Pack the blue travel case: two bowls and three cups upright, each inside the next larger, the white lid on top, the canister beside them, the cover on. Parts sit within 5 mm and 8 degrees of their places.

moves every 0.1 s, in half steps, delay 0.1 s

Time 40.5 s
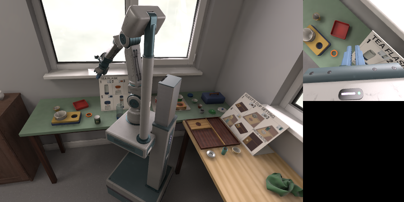C534 R401653556455585527551500586008e473554485

R627474585500524497500
R630484582500526500500
R633494577500528500500
R637498569502530499500
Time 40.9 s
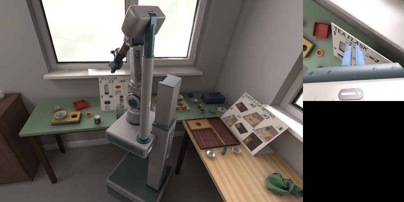C534 R428648574460585534566500575008e481553485

R640500559500532497500
R646500547499532498500
R649500538500534500500
R651498527502534499500
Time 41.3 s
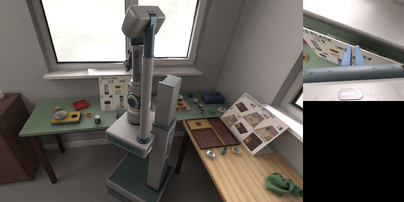C534 R459648587470586542581500558008e483553486

R652500515500536497500
R653502507499536498500
R654508501500536500500
R653516497502534499500
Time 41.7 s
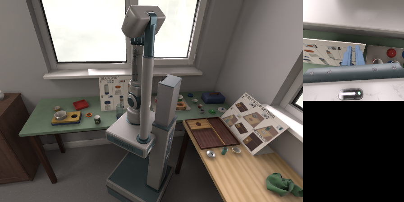C534 R492648590482586548594500535008e486553487

R649526495502534499500
R648536496499532498500
R648542496499532498500
R645550496502530499500
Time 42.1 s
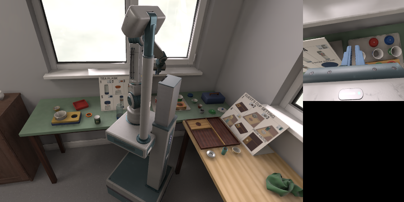C534 R524654589495586551599500511008e483555498

R641554494502528499500
R639560495500528500500
R636566495499528498500
R635570493500528497500
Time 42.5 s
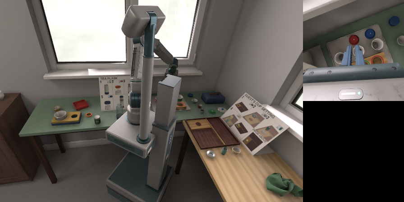C534 R555667588505586551599500489008e488564520

R634570494502526499500
R634570494500526500500
R634572494500526500500
R631572494502526499500
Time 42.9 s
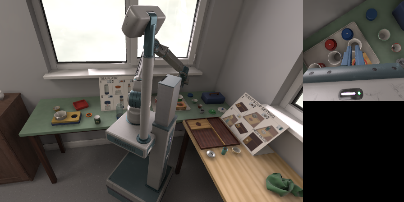C534 R585682587515586549595500470008e504578538

R629570495500526497500
R616568498500522497500
R598564501502518499500
R567554502500512500500
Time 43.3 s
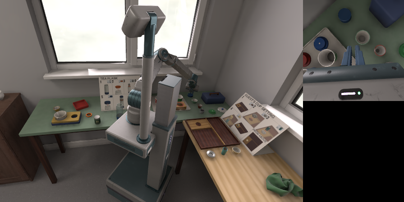C534 R611698586524586546589500454008e523597547

R535540506
R512520509
R502506503
hold
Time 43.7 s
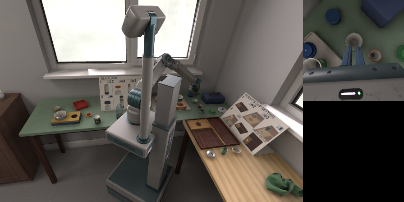C534 R619705586525586545587500451008e531607549

hold
hold
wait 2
R498498501
hold
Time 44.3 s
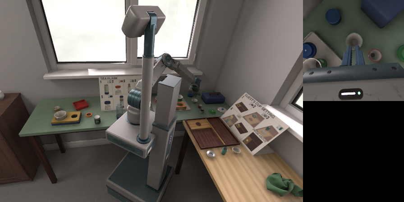C534 R618705586526586545587500451008e530607549

hold
hold
R508514511
R517530522
R522548529
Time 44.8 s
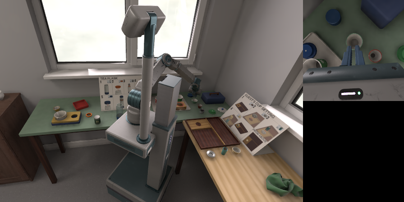C534 R619706587526586545587500451008e531608550

R520554530
R513554520
R507550510
R502540503
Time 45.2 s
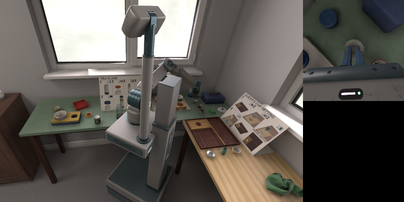C534 R623717593525586544587500451008e536619552

R501528502
R501514502
hold
hold
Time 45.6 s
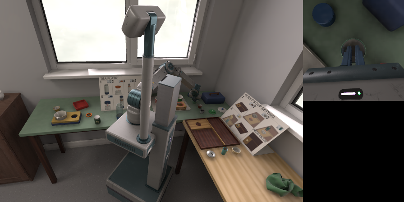C534 R623723594526586545587500451008e537623552

hold
R500500500500502500513
hold
R500500500500500500500
hold
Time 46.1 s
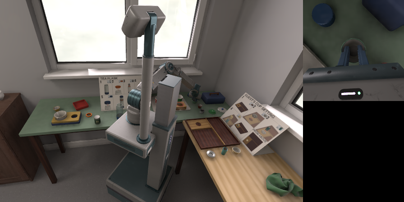C534 R623723594526586544587500450020e537624552

R500486500500500500507
R500462500
R493428500
R483396500500496500500
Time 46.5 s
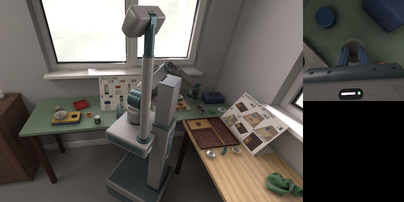C534 R624718594526586545587500450021e536621552

R458378501500494500500
R427376503500488500500
R394390505500484500500
R371408505498480501500
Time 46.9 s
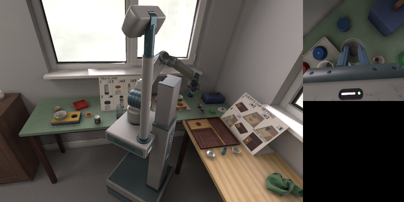C534 R612693594523585547590499456021e525603550

R361420505498478501500
R356426506498478501500
R355428507498478501500
R355428507500476503500
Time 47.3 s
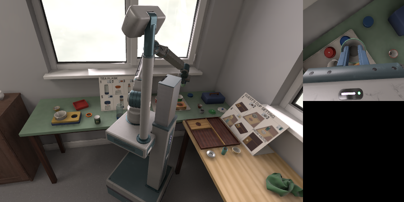C534 R582675595516586549595499470021e504582542

R354430505500476503500
R352432504498476501500
R349436506498474501500
R349440506500474500500e442454406
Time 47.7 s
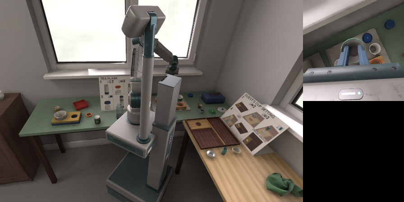C534 R551660596507586551599500487022e486567526

R348446505500474500500
R344452505498472501500
R344460505498470501500
R342468507498468501500
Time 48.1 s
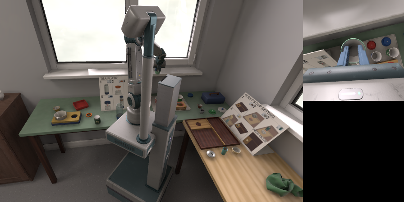C534 R518649597497586551600500507022e477558505

R339478506500466500500
R338488505500464500500
R339496499498464501500
R337498490498462501500
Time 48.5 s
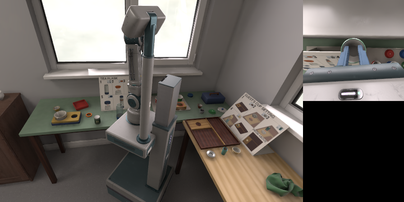C534 R483645597484586549595499532022e477555493

R339498479501462502500
R340498468501462502500
R343500455500462500500
R348500445498462501500
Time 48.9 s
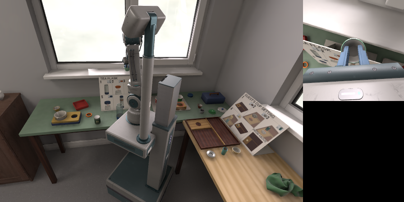C534 R448645592471586542582499558022e475554490

R354500433498462501500
R358502425501464502500
R363510418501464502500
R368520412498464501500
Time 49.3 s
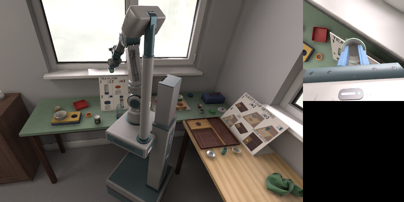C534 R417646576461586533563499578022e473554487

R371532409498466501500
R376544406500466500500
R382556404500468500500
R389564403500470503500
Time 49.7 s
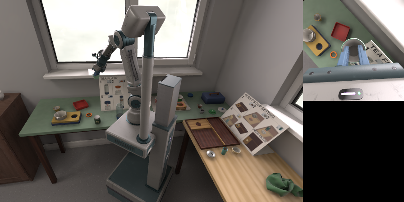C534 R389653556454586521541499591022e464555485

R395572404500470503500
R400578405500470500500
R403584405500472500500
R406588406498474501500
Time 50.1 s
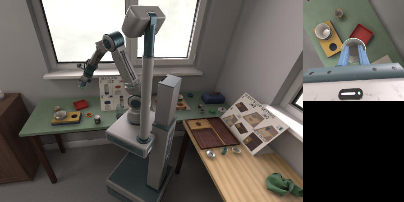C534 R367669535451586511520500598022e449560486

R407588407498474501500
R409588406500472503500
R414584412501476502500
R425576427500480500500
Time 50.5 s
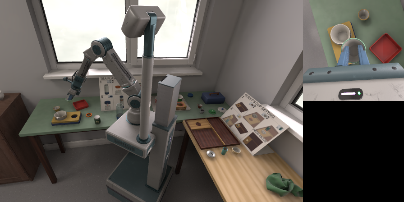C534 R348689514449586500500500600022e432570489

R441564445498484501500
R461552472
R480534493
hold
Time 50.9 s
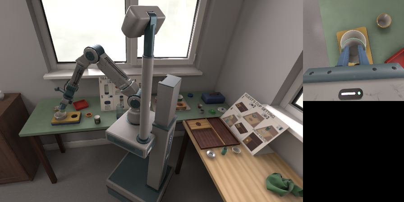C534 R337702503449586495491500600022e419581491

hold
hold
hold
hold
R486516498
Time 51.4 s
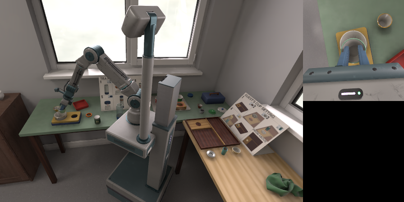C534 R336702503449586495492501600022e418582492

R473532498
R472548496e467538510
R480552497
R490548500
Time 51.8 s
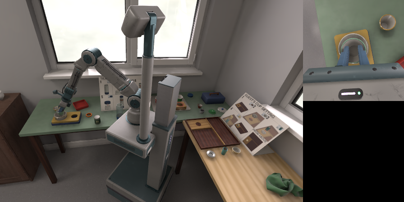C534 R332709503449586495492501600022e414588493

R497542502e493532550
R503534500e485524504
R501522502e475514444
R496506498501498502500e481504442
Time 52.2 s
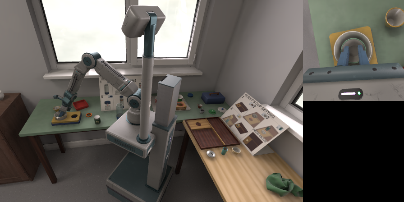C534 R331718503450586495492501600022e410595499

hold
hold
hold
hold
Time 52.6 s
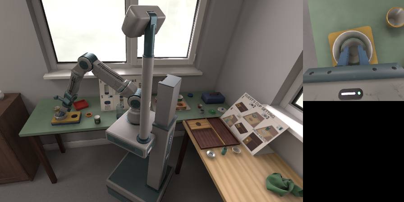C534 R331719503449586495491500600022e408595492

R502500499500500500490
R502500499500500500490
R499500498500500500497
hold
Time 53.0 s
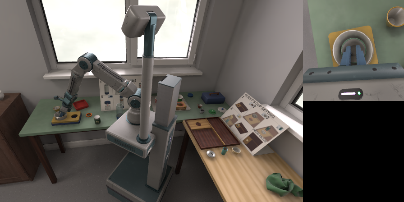C534 R331719503449586495491500600012e407595492

R501490502
R501466502
R498438501500502500500e527460489
R495416506500506500500
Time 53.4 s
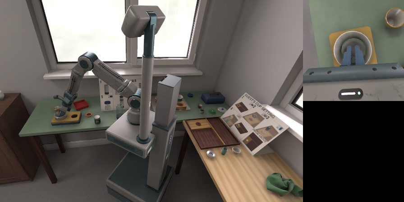C534 R331716503449586495491500600007e409593493

R490424513500514497503
R482456526500526497503
R475486534500536500496
R475500539500538500500
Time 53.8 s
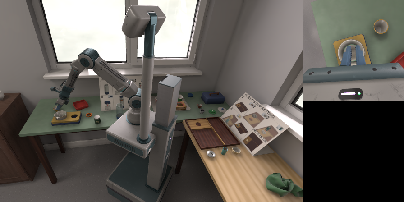C534 R328702506449586501502500600010e413587482

R475500539501538502500
R473500538503538500500
R473500538502536499500
R475498536500536500500
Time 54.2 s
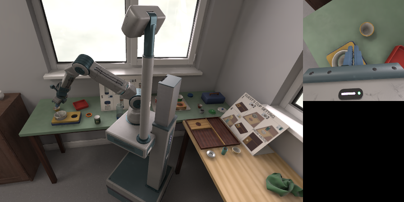C534 R323702514451586515530500595003e407594470

R476500538501538502500
R476506538501536502500
R475516534503528500500
R481526527503518500500
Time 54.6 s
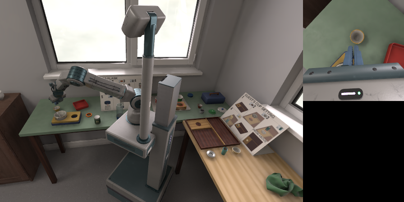C534 R317702522457586528554500584003e401606459

R488528517
R494516509
hold
hold
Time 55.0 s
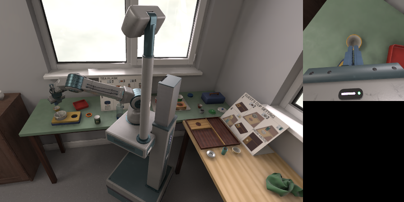C534 R314707526459586532560499580003e398615459

hold
hold
R487518512498500501500
R474538525
R474556525
